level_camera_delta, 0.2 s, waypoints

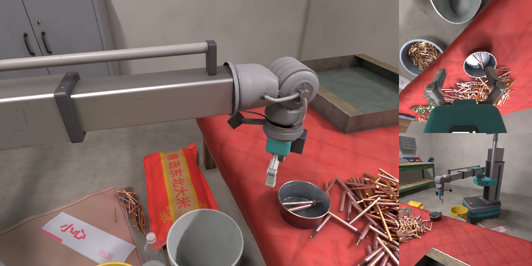R 141 375 402, 0 100 0, 45 0 89, 70. Camera 516, -2 56 83, 100 3 0

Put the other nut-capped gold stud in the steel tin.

R468500493500499500500
